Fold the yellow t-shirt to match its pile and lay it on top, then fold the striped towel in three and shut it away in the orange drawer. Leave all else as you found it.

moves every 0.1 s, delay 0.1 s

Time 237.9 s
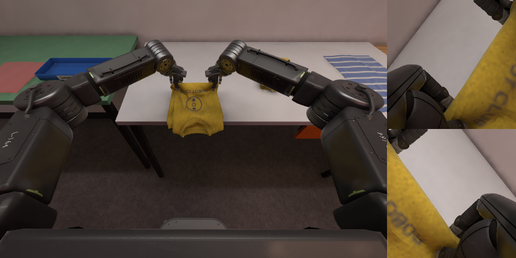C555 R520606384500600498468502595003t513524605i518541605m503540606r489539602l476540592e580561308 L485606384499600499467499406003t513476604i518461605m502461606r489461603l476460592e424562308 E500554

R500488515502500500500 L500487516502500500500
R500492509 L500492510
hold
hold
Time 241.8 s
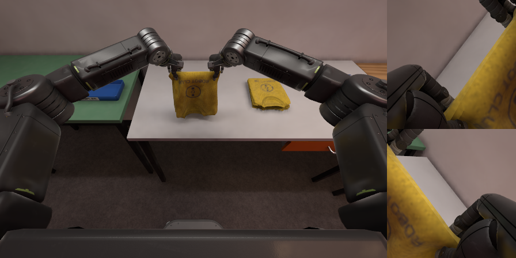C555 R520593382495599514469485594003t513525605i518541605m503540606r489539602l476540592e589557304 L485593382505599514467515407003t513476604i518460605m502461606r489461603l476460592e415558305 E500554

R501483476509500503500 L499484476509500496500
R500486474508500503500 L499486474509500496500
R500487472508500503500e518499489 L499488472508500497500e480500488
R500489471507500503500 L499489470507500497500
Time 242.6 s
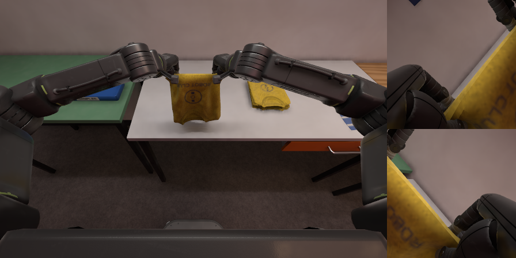C555 R520583364489593534471464589003t513525605i519541605m502540606r489539602l476540592e602558296 L485583364512593534470537412003t513476604i518460605m502461606r489461603l476460592e402560296 E500554

R500494462508499502500 L499495462507500498500
R500496460507499503500e513505487 L499496460507500497500
R499498461507500502500e511504489 L499498461507500497500e486506488
R499499471504500502500 L499499472
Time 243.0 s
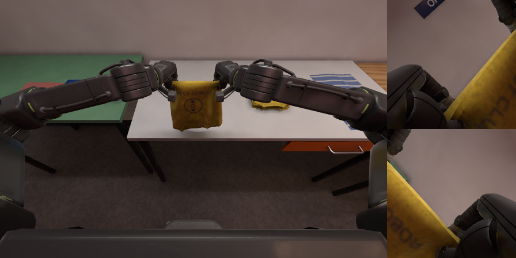C555 R520581351486589543472454585003t513525605i519541605m502541606r489539602l476540592e607560291 L484581351515589543471545416003t513476604i518460605m502461606r489461603l476460592e397562292 E500554

L499500485
hold
hold
hold
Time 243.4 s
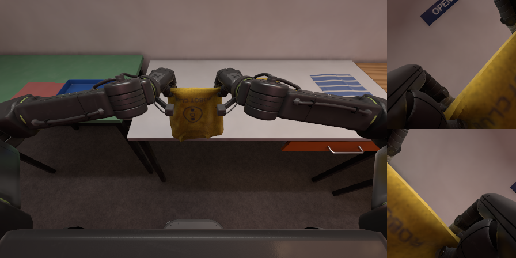C555 R520581346485588546473452583003t513525605i519541605m502541606r489539602l476540592e607561291 L484582346516588545471548417003t513476604i518460605m502461606r489461603l476460592e396563291 E500554

hold
R500499498
hold
L500499499
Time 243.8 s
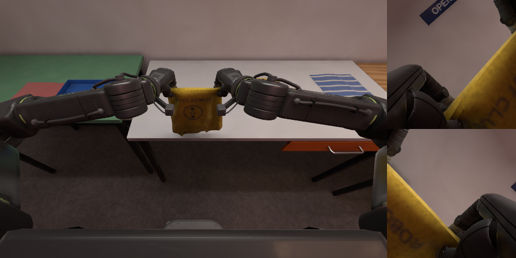C555 R520581346485588545473452583003t513525605i519541605m502541606r489539602l476540592e607561291 L484581346516588545471548417003t513476604i518460605m502461606r489461603l476460592e396562291 E500554

hold
hold
hold
hold
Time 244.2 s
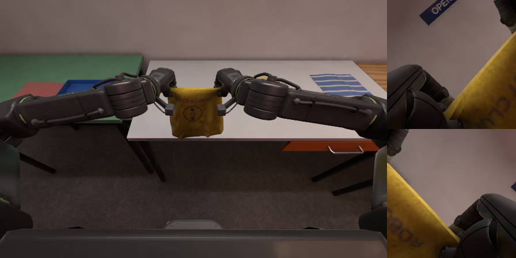C555 R520581346485588545473452583003t513525605i519541605m502541606r489539602l476540592e607561291 L484581346516588545471548417003t513476604i518460605m502461606r489461603l476460592e396562291 E500554

hold
hold
hold
hold
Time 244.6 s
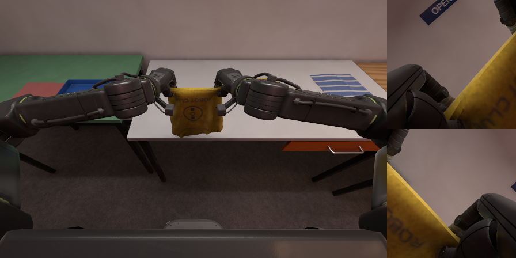C555 R520581346485588545473452583003t513525605i519541605m502541606r489539602l476540592e607561291 L484581346516588545471548417003t513476604i518460605m502461606r489461603l476460592e396562291 E500554

hold
hold
hold
hold
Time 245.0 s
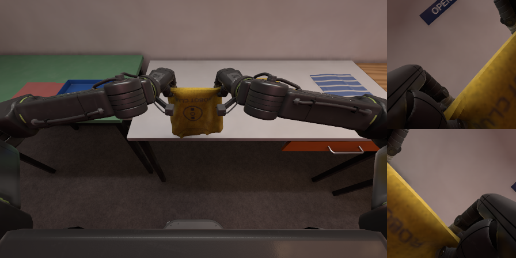C555 R520581346485588545473452583003t513525605i519541605m502541606r489539602l476540592e607561291 L484581346516588545471548417003t513476604i518460605m502461606r489461603l476460592e396562291 E500554

hold
hold
hold
hold
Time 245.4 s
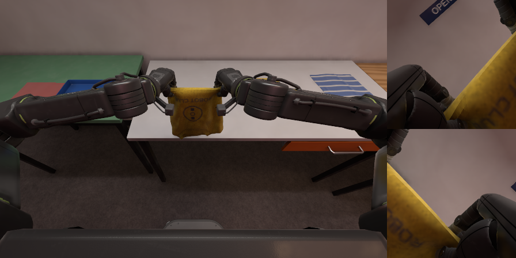C555 R520581346485588545473452583003t513525605i519541605m502541606r489539602l476540592e607561291 L484581346516588545471548417003t513476604i518460605m502461606r489461603l476460592e396562291 E500554

hold
hold
hold
hold
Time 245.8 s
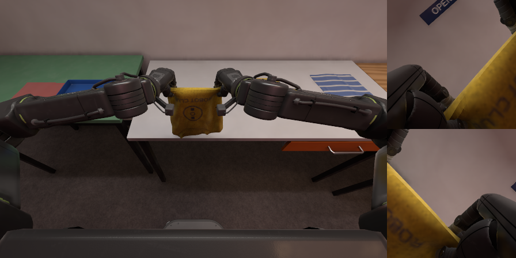C555 R520581346485588545473452583003t513525605i519541605m502541606r489539602l476540592e607561291 L484581346516588545471548417003t513476604i518460605m502461606r489461603l476460592e396562291 E500554

B502495500
B506488500
B510480500
B514472500
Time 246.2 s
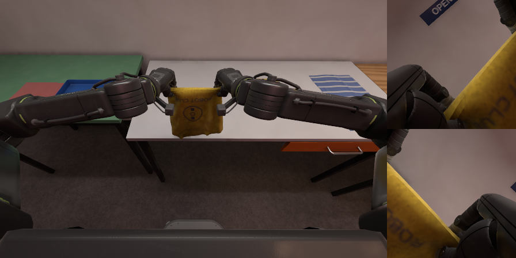C555 R520581346485588546472452583003t513525605i519541605m502541606r489539602l476540592e610561292 L485581346516588545471548417003t513476604i518460605m502461606r489461603l476460592e399563293 E500554

B517464500
B520457500
B523452500
B526447500
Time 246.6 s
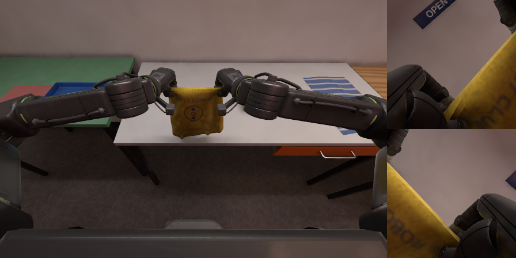C555 R520581346485588545473452583003t513525605i519541605m502541606r489539602l476540592e611561292 L485581346516588545471548417003t513476604i518460605m502461606r489461603l476460592e399562293 E500554

B528442500
B529439500
B530437500
B531436499
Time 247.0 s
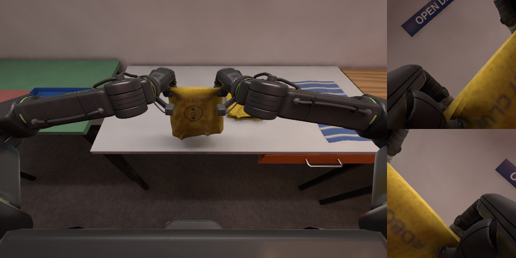C555 R520581346485588545473452583003t513525605i519541605m502541606r489539602l476540592e611561292 L484582346516588545471548417003t513476604i518460605m502461606r489461603l476460592e400562293 E500554

B531436499
B530437500
B529439500
B528442500
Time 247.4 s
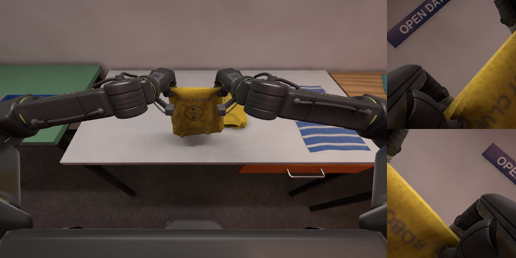C555 R520581346485588545473452583003t513525605i519541605m502541606r489539602l476540592e610561292 L484582346516588545471548417003t513476604i518460605m502461606r489461603l476460592e399562292 E500554

B526446500
B523451500
B520457500
B517464500
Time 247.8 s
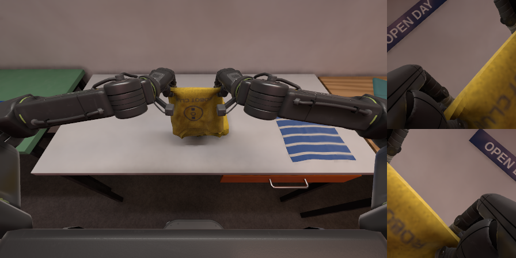C555 R520581345484588545473452583003t513525605i519541605m502541606r489539602l476540592e609561291 L484581345516588545471548417003t513476604i518460605m502461606r489461603l476460592e397562291 E500554

B514472500
B510479500
B506487500
L498499498
